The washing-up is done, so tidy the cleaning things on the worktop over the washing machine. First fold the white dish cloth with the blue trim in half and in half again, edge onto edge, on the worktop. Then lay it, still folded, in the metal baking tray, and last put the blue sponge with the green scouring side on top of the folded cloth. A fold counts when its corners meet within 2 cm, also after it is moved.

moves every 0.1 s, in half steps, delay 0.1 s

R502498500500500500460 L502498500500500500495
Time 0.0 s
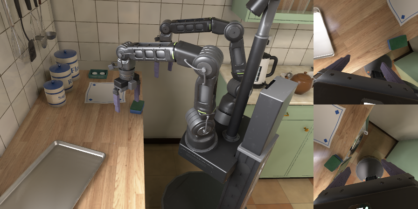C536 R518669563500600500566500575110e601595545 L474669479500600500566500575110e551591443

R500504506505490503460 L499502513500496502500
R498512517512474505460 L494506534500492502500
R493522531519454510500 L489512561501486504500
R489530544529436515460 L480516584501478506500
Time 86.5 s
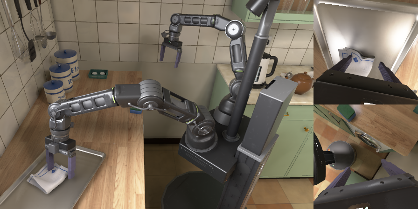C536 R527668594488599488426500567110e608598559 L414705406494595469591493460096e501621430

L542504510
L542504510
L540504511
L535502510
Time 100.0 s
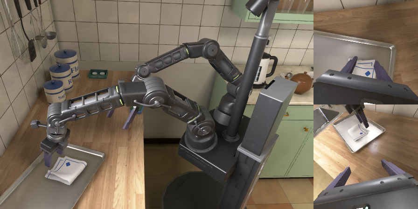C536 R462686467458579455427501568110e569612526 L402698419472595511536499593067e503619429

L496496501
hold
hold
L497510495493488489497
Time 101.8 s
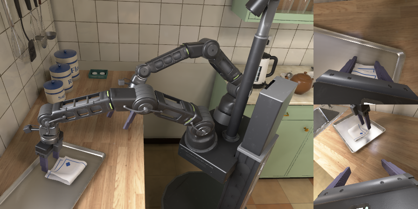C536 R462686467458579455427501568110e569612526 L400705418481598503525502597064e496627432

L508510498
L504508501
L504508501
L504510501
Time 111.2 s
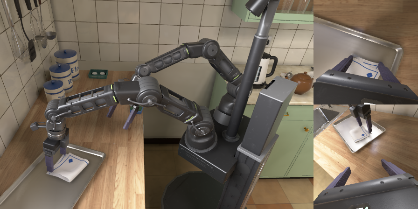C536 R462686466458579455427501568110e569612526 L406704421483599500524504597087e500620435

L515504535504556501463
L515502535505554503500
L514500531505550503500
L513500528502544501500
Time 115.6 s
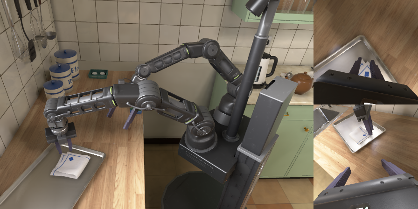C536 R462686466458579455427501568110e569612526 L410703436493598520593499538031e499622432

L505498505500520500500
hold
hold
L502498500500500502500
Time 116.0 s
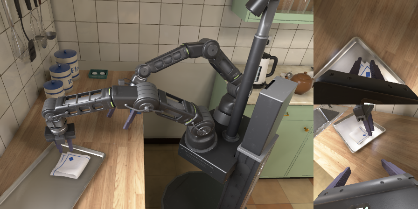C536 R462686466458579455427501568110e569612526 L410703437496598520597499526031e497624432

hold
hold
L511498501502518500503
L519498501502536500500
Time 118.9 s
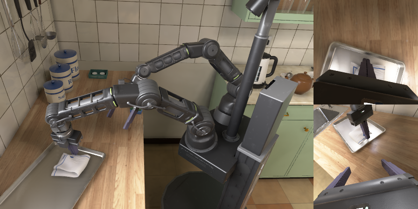C536 R463686467458579455427501568110e568612526 L420706436505597523598500478000e499622433

hold
hold
L502498500500500500500
hold
hold
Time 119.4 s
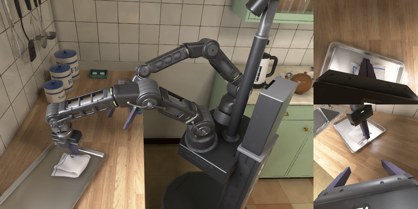C536 R462686466458579455427501568110e569612526 L420706436505597523597500478000e499622433

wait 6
L502498501500500500512
hold
hold
hold
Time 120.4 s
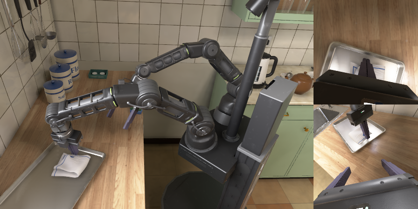C536 R462686467458579455427501568110e569612526 L420706436506597523598500478009e499622433

hold
L504498499
L502500500500500500512
L496504501
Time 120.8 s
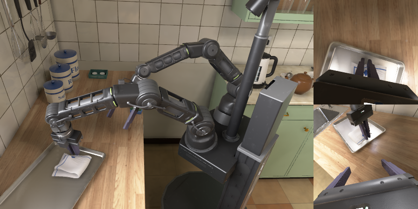C536 R462686467458579455427501568110e569612526 L420706436506597523597500478016e499622433

L493506504500500500515
L491506504
L490506502
L488506503
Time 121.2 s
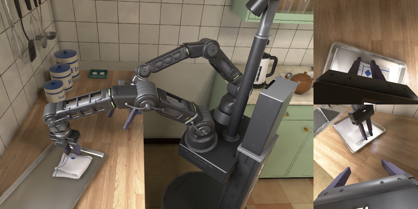C536 R463686467458579455427501568110e569612526 L418706437506597523598499478036e497624433

L491506504
hold
L500502502501500504500
L500492500500500508500
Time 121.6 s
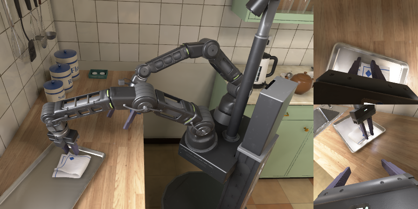C536 R463686466458579455427501568110e568612526 L417706437506597523598499478036e495626434

L500480500499500513500
L502470501499500513500
L504470501499500511500
hold
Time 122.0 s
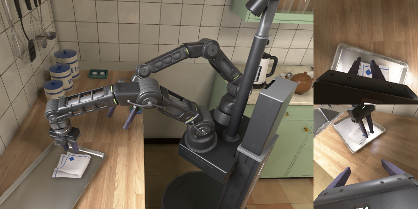C536 R463686467458579455427501568110e569612526 L416702437498597522597507478036e501619433

hold
hold
hold
L519496485496498501518
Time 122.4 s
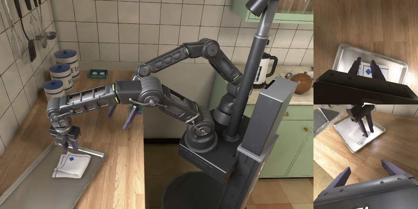C536 R462686466458579455427501568110e569612526 L416701437497597522597508478036e501619433

L533494467490494502500
L547492449484492504500
L555492441482492502500
L557492438482492502500
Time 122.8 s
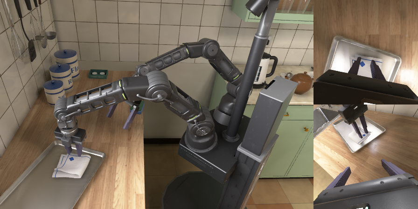C536 R463686466458579455427501568110e569612526 L424701428495599514598508482038e507613433

L553496441482492502500
L541510459486494502500
L525522475492496500490
L512528489
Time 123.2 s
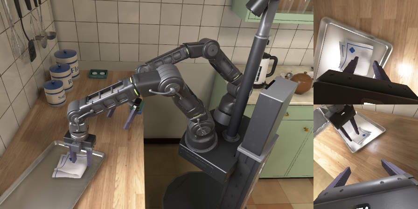C536 R463686466458579455427501568110e569612526 L433702418492600502599508486054e517606432

L505528497498500499479
L500516500
L492504502500500500471
L490498502
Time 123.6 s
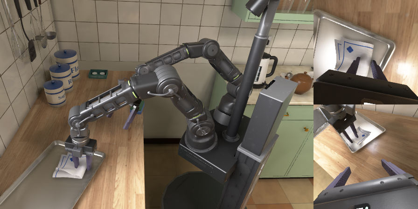C536 R462686467458579455427501568110e569612526 L433707417493600501599507486033e515607432

L490498502500500502490
L490498502500500502490
L490498502500500500490
L490498502500500500490
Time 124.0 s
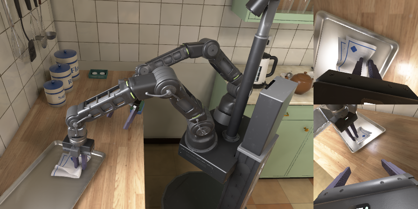C536 R463686466458579455427501568110e569612526 L431707417493600501599507486022e514608432

L490498502500500500490
L490496502500500500492
L490496502500500500494
hold
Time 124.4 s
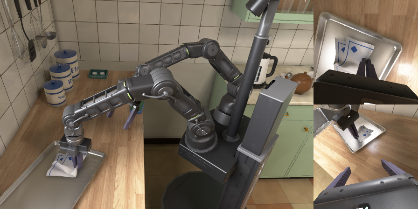C536 R462686466458579455427501568110e569612526 L428706418493600501599507486003e511609432

L500498500500500500495
hold
hold
hold
R502490522495500505460 L498476500502504508500
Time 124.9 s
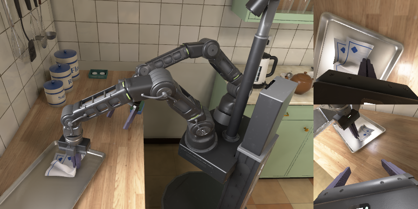C536 R462686466458579455427501568110e569612526 L427707418493600501599507486002e510610432

R499482546490498509460 L492452500503508514500
R497474571485496512460 L488436503505512519500
R494472584483494515460 L484432504507514521500
R492470591482496517464 L482430502507512521500
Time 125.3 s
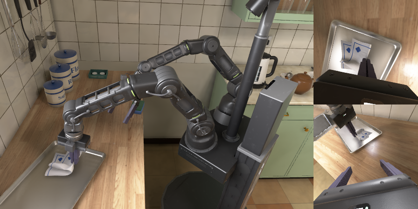C536 R462682478454571448426501567092e572611542 L425696418483598505596518480002e517605432

R492468591480496518500 L482428502507512521500
R495468592479494516500 L484428504507514521500
R493468595479494516500 L487428507507514521500
R493468593480494518500 L493428514507514521500
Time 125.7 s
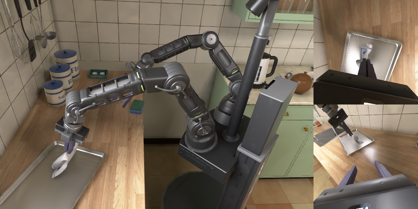C536 R460675498448557437423501564060e576615562 L420681419469594513590534472002e523602432

R493468593480494518500 L497428521507514521500
R494468590479494516500 L504426532507512519500
R493472586479496516500 L510422541506510515500
R495476569483496515500 L517424549505510513500
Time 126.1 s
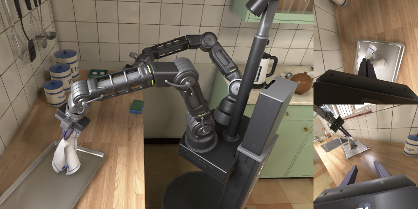C536 R458669516445542428421500561060e578622574 L420667423458588520582547466002e530599433

R498482550488498509500 L520428553505510513500
R500490525 L522430554506508515500
R501496506499500502500 L523434558505508513500
L522442562505508511500
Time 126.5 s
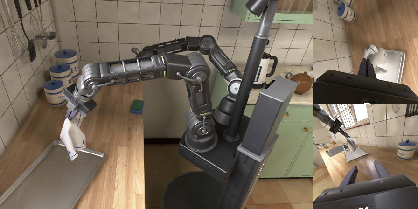C536 R457666528443531424420500560060e579628580 L423651435451583527574556463002e540595435

L521452567503508512500
L521462565
L521468565503502503500
L521478567502502501500
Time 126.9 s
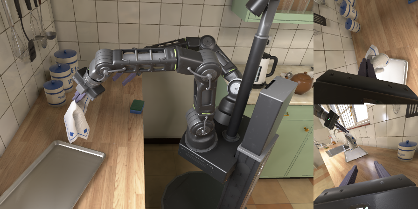C536 R457666528443531424420500560060e579629581 L428641449446578531568562461002e549593437

L522484569
L520486569500502502500e516496514
L519486567
L520486569
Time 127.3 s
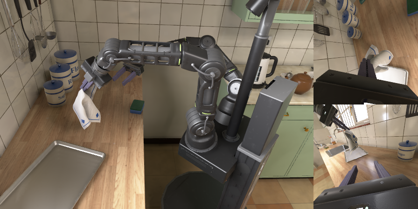C536 R457666527443531424420500560060e579629581 L432637464445577532567563461002e553592439

L522486569500502502500
L522486569
L519486567
L517488558
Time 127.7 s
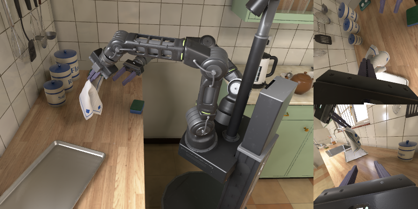C536 R457666528443531424420500560060e579629581 L436635479445577533566564460002e556592441

L513490544502502501500
L510494524
hold
hold
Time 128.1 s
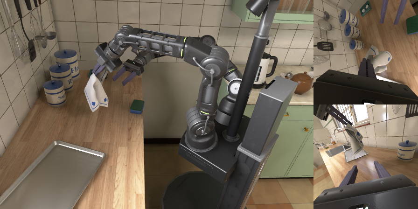C536 R457666528443531424420500560060e579629581 L438633489445576534565565460002e556591441

hold
L502498500
hold
hold
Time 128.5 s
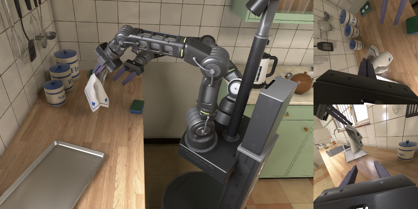C536 R457666528443531424420500560060e579629581 L438633489445576534565565460002e556591441

hold
hold
hold
R501498498
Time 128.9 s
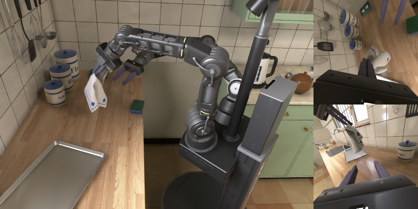C536 R457666528443531424420500560060e579629581 L438633489445576534565565460002e556591441

hold
hold
hold
hold
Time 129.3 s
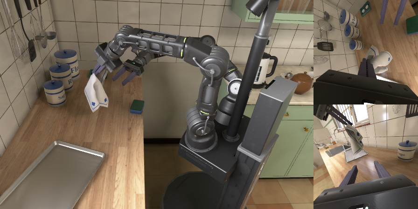C536 R457666527443531424420500560060e579629580 L438633489445576534565565460002e556591441

hold
hold
hold
hold
